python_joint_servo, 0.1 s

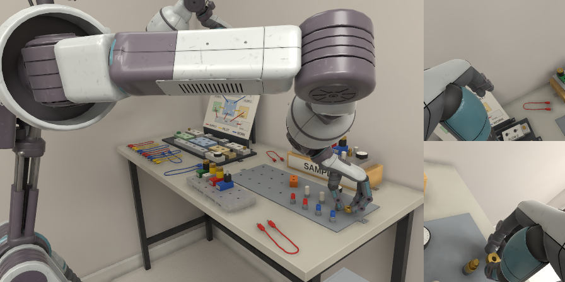R joints 107 56 -123 101 -134 76 -59, 695 -434 892, 2 -3 -100, 51 -86 3, 15, tips 21 39 153, 34 73 155, 9 76 154. L joints 91 35 -45 102 52 -105 45, 753 159 1325, 0 0 -100, -100 0 0, 119, tips 22 14 152, 30 -130 154, 6 -130 154. Torso joints 533. Camera -125 -869 1372, 58 76 -29, 78 -62 -7
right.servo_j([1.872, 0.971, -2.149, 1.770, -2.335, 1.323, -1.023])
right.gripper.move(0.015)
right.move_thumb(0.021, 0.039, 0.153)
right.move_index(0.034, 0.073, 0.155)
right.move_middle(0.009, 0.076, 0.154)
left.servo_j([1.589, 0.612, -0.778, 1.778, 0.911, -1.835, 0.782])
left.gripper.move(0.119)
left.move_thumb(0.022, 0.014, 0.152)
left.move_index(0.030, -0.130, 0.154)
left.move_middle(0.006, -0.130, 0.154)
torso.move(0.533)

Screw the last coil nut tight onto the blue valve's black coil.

right.servo_j([1.960, 1.009, -2.165, 1.889, -2.351, 1.319, -1.119])
right.gripper.move(0.000)
right.move_thumb(0.022, 0.050, 0.151)
right.move_index(0.033, 0.068, 0.153)
right.move_middle(0.009, 0.071, 0.153)
left.servo_j([1.588, 0.613, -0.777, 1.780, 0.911, -1.835, 0.782])
